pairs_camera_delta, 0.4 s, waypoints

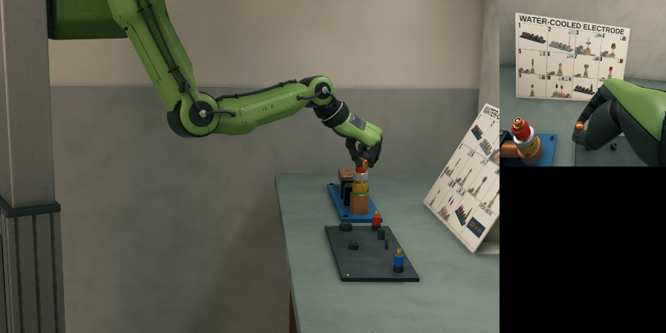R 267 -9 1910, 11 80 59, 96 7 -27, 5, tips 16 31 124, 17 57 126, 6 45 63, -10 42 56. Base. Camera 560, 1 -98 -22

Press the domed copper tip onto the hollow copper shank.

position x=+1 y=-40 z=+66 rotation rx=+0.0 ry=-8.0 rz=-1.5 grip=-5 thumb thumb_x=+1 thumb_y=+10 thumb_z=-3 index index_x=+1 index_y=-10 index_z=-3 middle middle_x=+0 middle_y=-1 middle_z=+1 ring ring_x=+0 ring_y=+0 ring_z=+0 | base forward=+0 left=+0 turn_left=+0.0
